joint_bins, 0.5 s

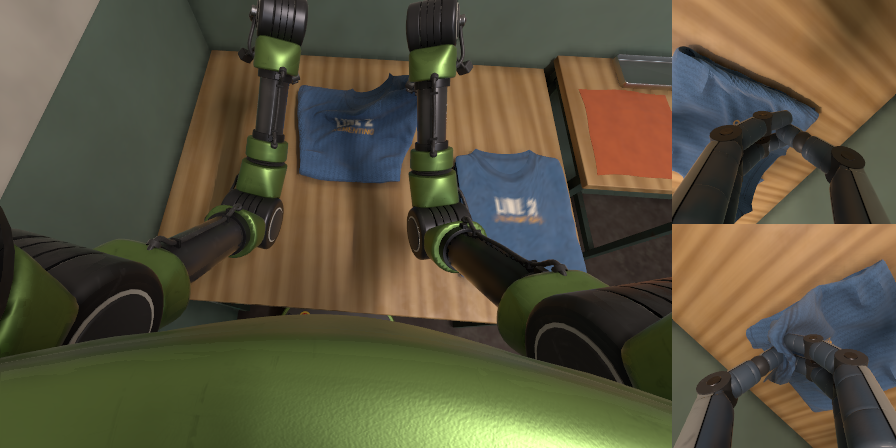R joints -12 29 103 -27 -91 -147, 657 -153 177, 14 0 -99, -85 51 -12, 0, tips 0 -7 142, 12 8 144, -12 9 144. L joints -11 28 104 -26 -91 -148, 659 163 176, 14 0 -99, 86 50 13, 0, tips 0 1 140, 12 -1 144, -12 -2 144. Torso joints 561. Base. Camera 90 4 739, 34 3 -94, 7 -100 0

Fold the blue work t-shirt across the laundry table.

128 128 128 128 128 128 0 128 128 128 128 128 128 128 128 128 132 134 113 130 132 141 0 128 147 136 128 108 135 128 110 134 128 128 128 128
